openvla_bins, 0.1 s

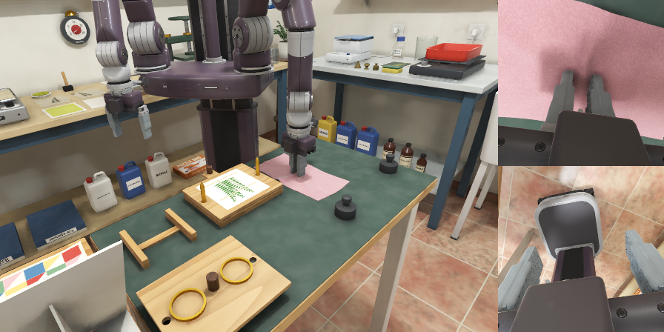R -349 -99 915, 5 88 48, -96 -9 28, 94. L 153 15 957, 6 88 48, -63 -34 70, 18. Base. Camera 490, -5 -88 -48

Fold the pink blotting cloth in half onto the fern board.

128 128 128 128 128 128 255 128 128 128 128 128 128 41 128 128 128
